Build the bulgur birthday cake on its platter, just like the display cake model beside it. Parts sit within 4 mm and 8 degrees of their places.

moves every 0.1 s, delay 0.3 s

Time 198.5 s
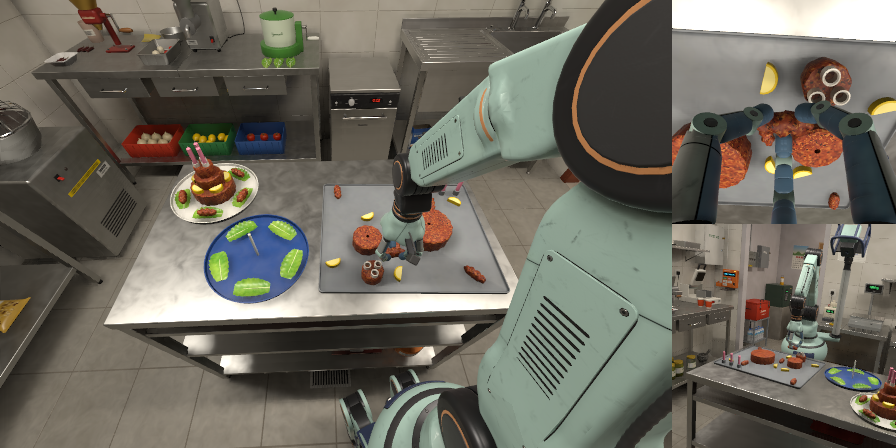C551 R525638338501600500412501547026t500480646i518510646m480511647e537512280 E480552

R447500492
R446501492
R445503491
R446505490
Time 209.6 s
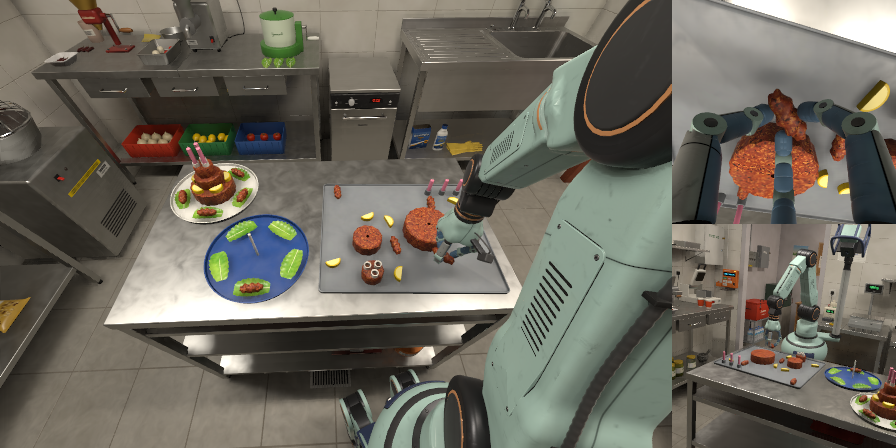C551 R562642343501600500404501528025t500480646i520511646m483509646e545514288 E480552

R446498516500497501500
R447498516500497502500
R447499515500497502500m503500499
R447500515500497501500
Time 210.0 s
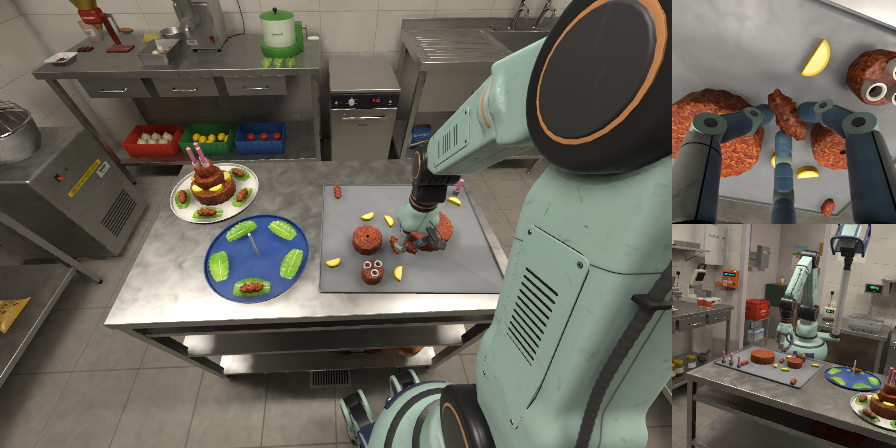C551 R536640351501600500403502523025t500480646i520511646m484510646e539516291 E480552

R446501515501497501500
R447501513501497501500
R447501513500497501500
R447501515500497501500
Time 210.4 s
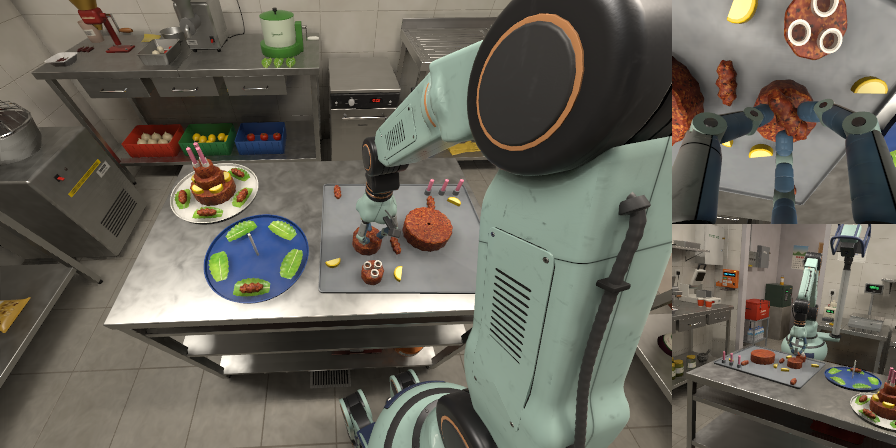C551 R516640357501600500402501519025t500480646i521511646m484510646e531520296 E480552

R447501516500497501500
R448501515500497501500
R449502514500497501500
R449503514500497501500i495498498m502499499
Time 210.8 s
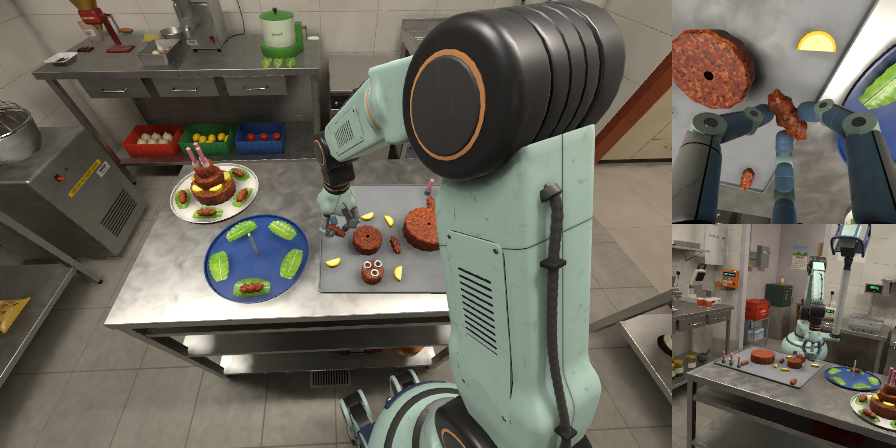C551 R490640364501600500401501515025t500480646i521511646m484510646e522526302 E480552

R452505513501497501500
R458508512501498501500
R468511509500498501500
R480514506
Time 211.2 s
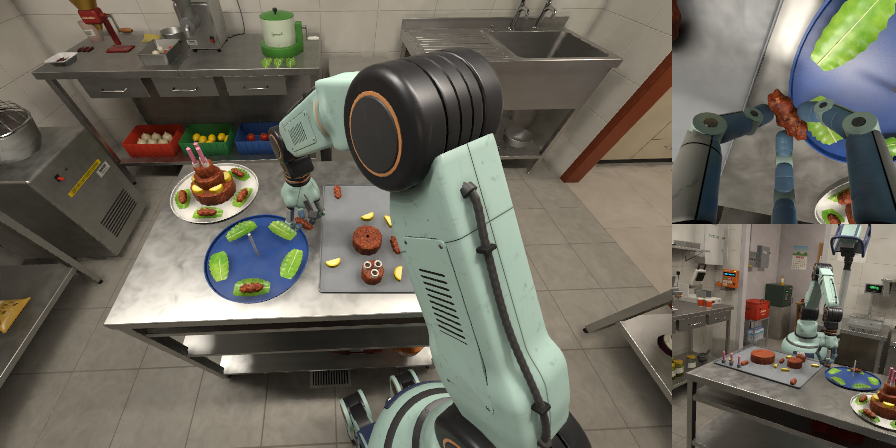C551 R468642371501600500401501510025t500480646i520511646m483509646e511536309 E480552

R490512503
R497506501
hold
Rm503500500
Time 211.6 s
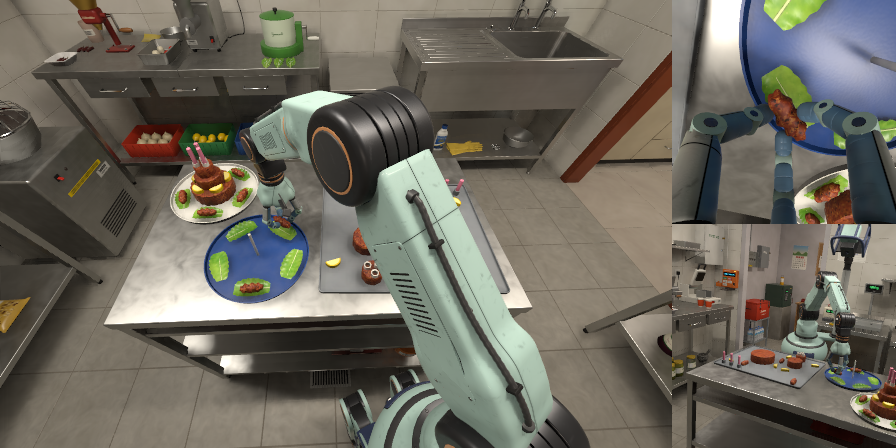C551 R458646373500600499400501508025t500480646i520511646m483509646e504544312 E480552

hold
R500503501
R500507500m503500499
R500510500
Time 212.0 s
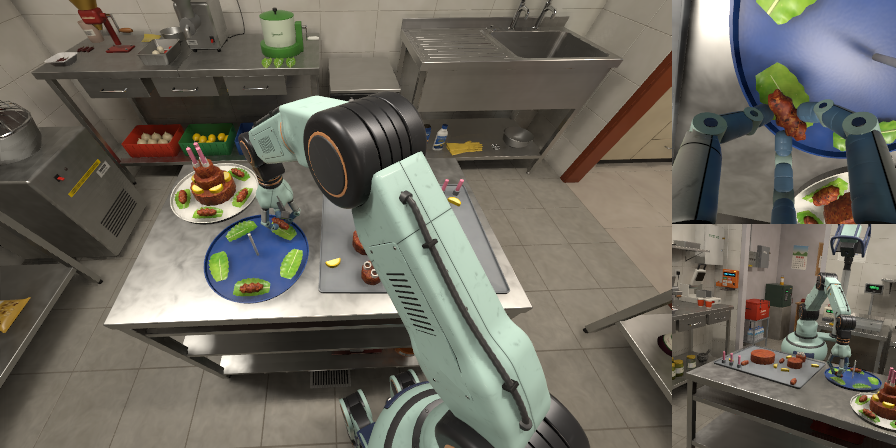C551 R458647374500600500400500508025t500480646i520511646m483509647e504544313 E480552

R500510500
R500508500m503501499
R499505500
R499503500i496498499
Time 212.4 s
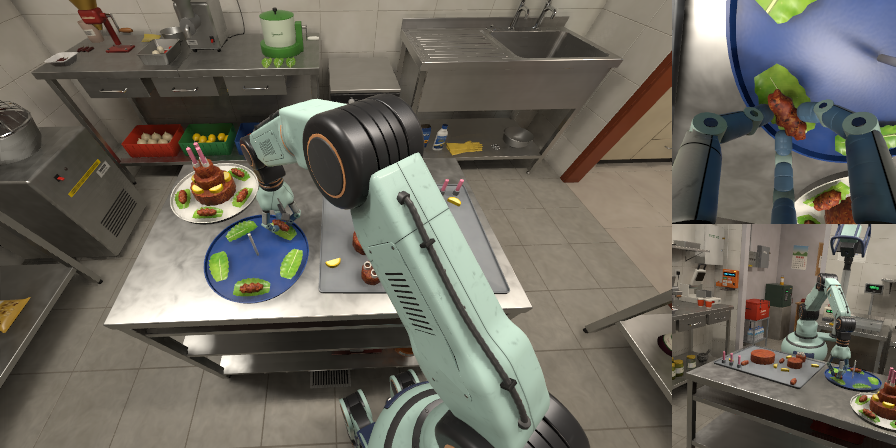C551 R458651374500600499400500508025t500480646i520511646m483509647e504545314 E480552

hold
Rm503500499
hold
hold
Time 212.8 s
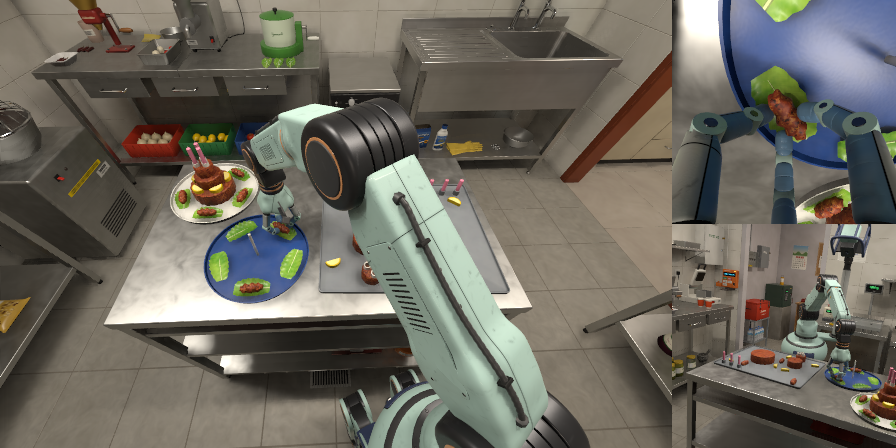C551 R457653374500600500400500508025t500480646i520511646m484510647e503546314 E480552

Ri498499499m501500499
Rt500501500i499500500m500501500
Rt500498500i502501500m498501500
Rt500497500i502501500
Rm498501500
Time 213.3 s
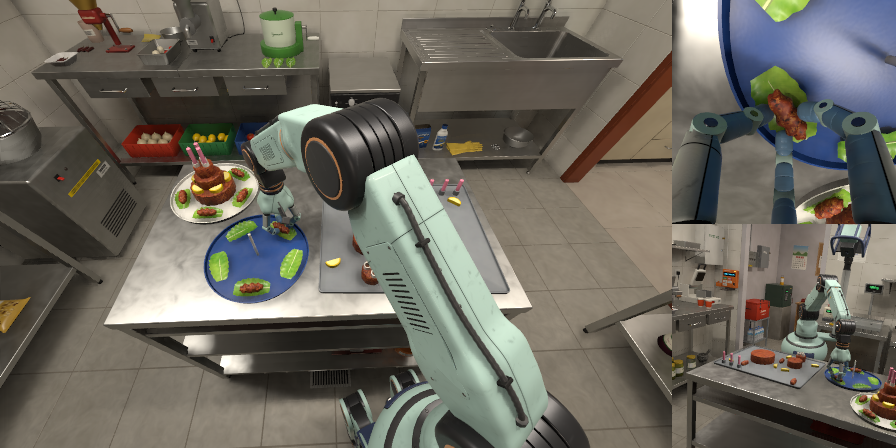C551 R457652374500600500400500508026t500480646i521511646m483510646e503546314 E480552

Rt500497500i499500500m496502500
R501495501m497502500
R502485501i499500500
R509481508500499500500
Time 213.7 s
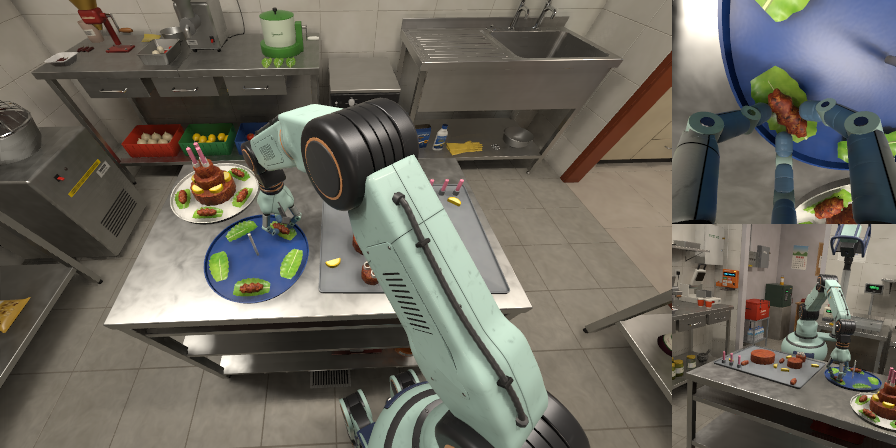C551 R458652374500600500400500508031t500477646i522512646m480511647e503546314 E480552

R521483521500498500500
R531488531500497500500
R536492533500496500500
R538494534500495500500
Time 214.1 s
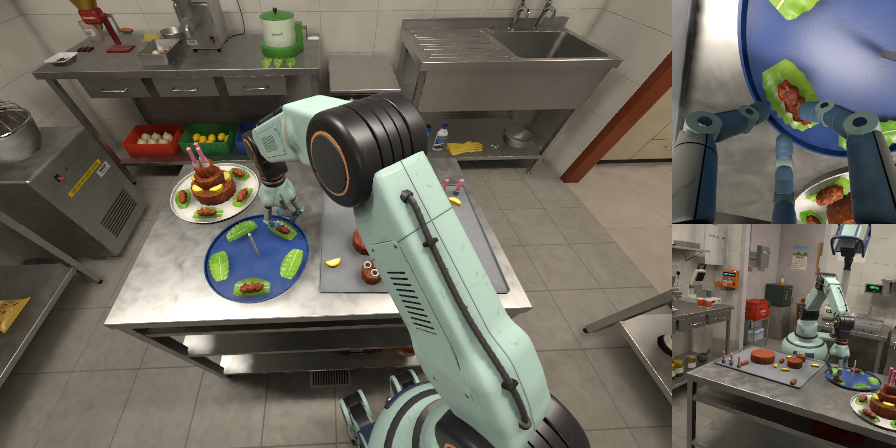C551 R462646378500600500400500507033t500476646i521512646m479512647e507544314 E480552

R538497536500495500500
R538499537501495499500
R538501536501495499500
R535503533500496500500
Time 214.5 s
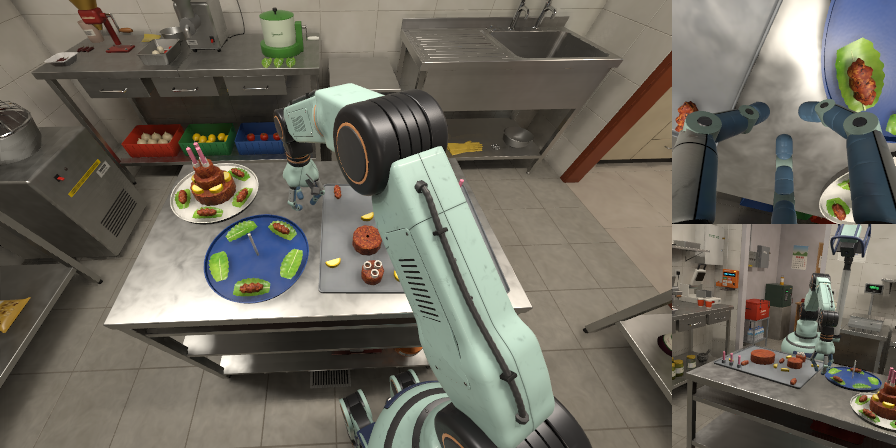C551 R480643395500600499400500499033t500476646i521512646m479512647e514547321 E480552

R530505530500497500500
R522508523501497500500
R515510515
R509509508
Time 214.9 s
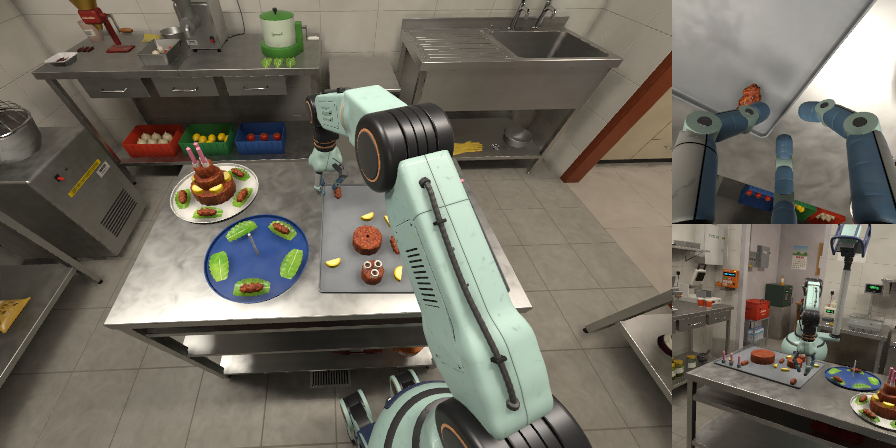C551 R494644407500600499400500494033t500476646i521512646m479512647e520556329 E480552

R503504503
R501501501500499499500
R500500500
R499500500500500500500
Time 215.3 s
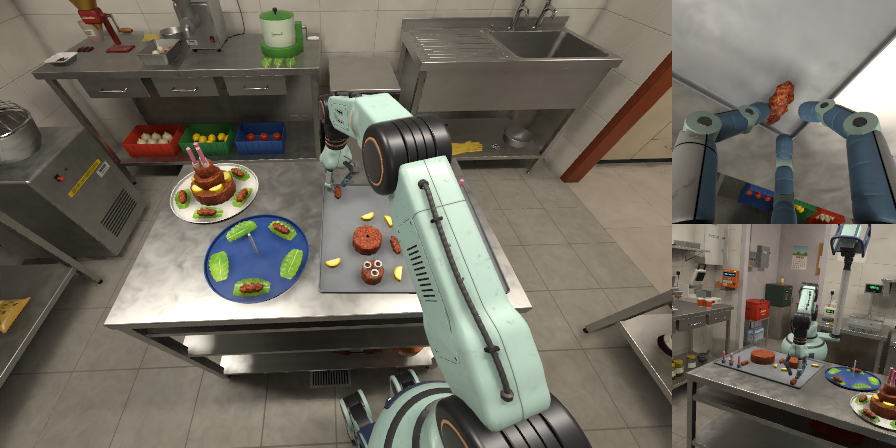C551 R498647411500600500400500492033t500476646i521512646m479512647e522560331 E480552

R500500500t500492501i507504501m493504500
R501501500500499500500
R502505500
R501510500t500497500i503502500
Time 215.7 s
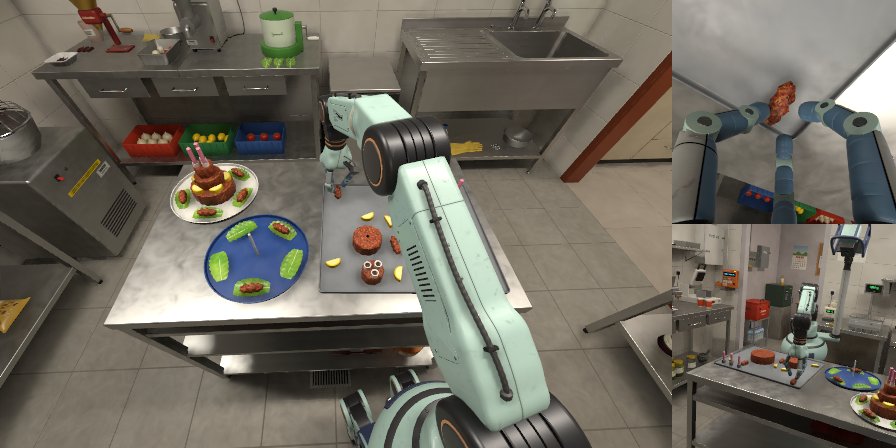C551 R498647411500600500400500492035t500475646i522513646m478513647e522560331 E480552

R500513500
R500513500
R501511500
R501508500
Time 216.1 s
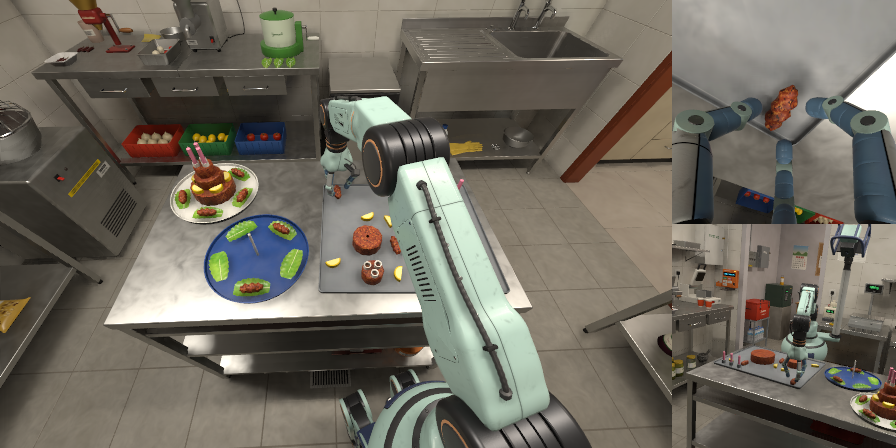C551 R499652411500600500400500491049t500468647i528516647m472516647e522562332 E480552

R500504500
hold
hold
R500500500
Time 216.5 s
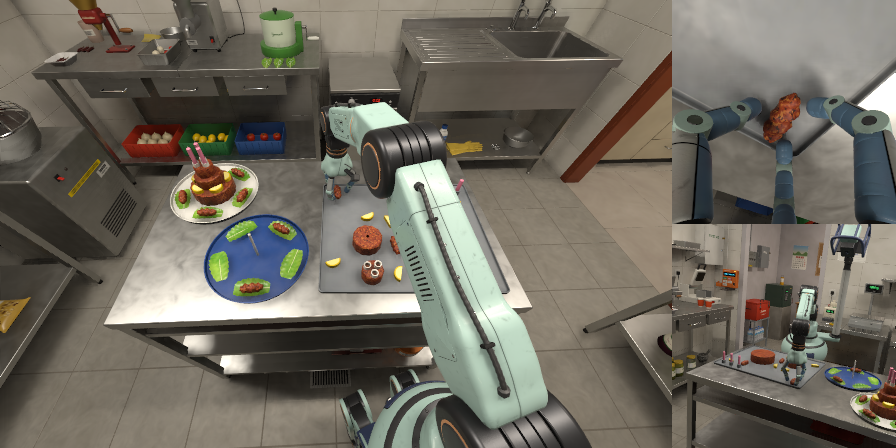C551 R499655411500600500400500491049t500468647i528516647m472516647e522563333 E480552

hold
Rt500505500i495497500m504497500
hold
Rt500505500m504497500
Rt500505500i495497500m505497500
Rt500505500i495497500m505498500
Rt500505500m505498500
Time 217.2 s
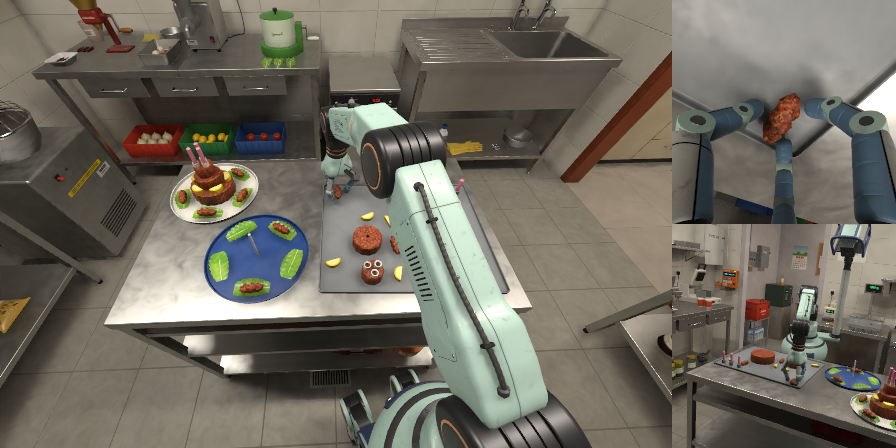C551 R499655411500600500400500491040t500472647i524514647m475514647e522563333 E480552

Rt500505500i495497500m505497500
Rt500505500i495497500m505497500
Rt500501499i499499499m501499499
Rt500504498i495497497m504497497
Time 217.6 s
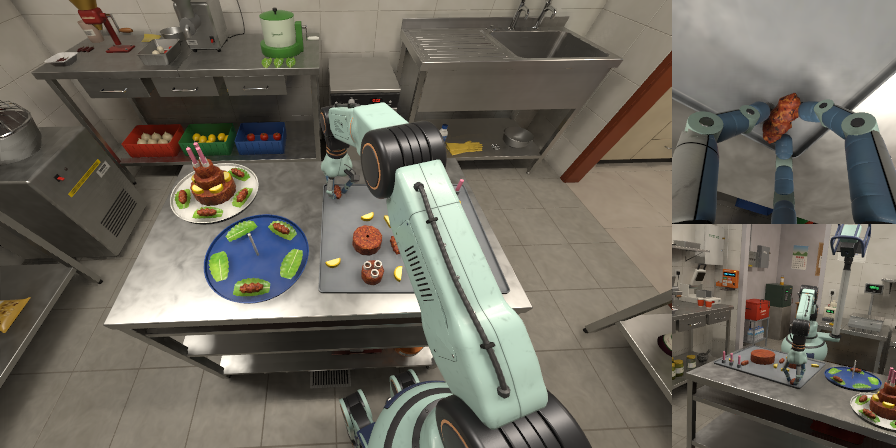C551 R499655411500600500400500491029t500478647i519511647m481512647e522563333 E480552

Ri496497497
Rt500505498i495497498m505497498
Ri497497499m503497499
hold
R498496499
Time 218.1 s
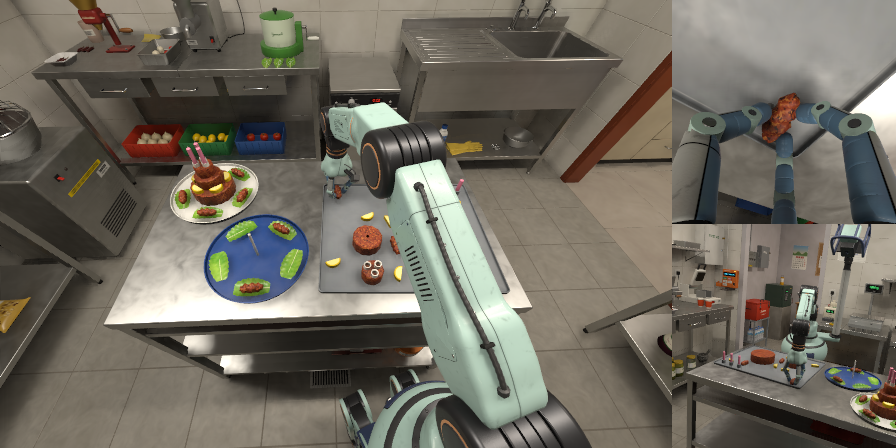C551 R499655411500600500400500491026t500478647i517511646m482511646e522563333 E480552

R495488497
R486483492500505500500
R473485484500511500500
R461488478500516500500
